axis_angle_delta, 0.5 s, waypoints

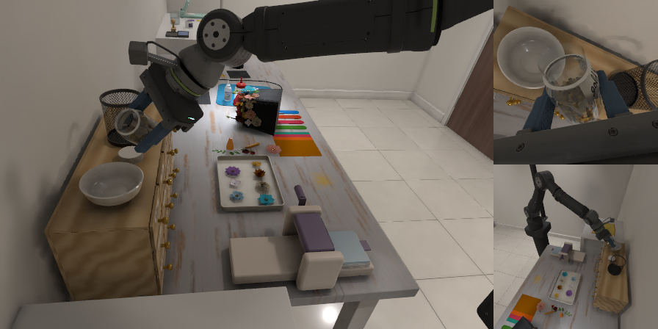R 306 753 293, 5 68 -74, 77 44 46, 53. Camera -201 647 579, 81 -15 -57, -13 -99 8

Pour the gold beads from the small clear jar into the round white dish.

position: 0.5 0.1 -1.6; rotation: -0.50 -0.86 -0.02 21.6; gripper: 4.3
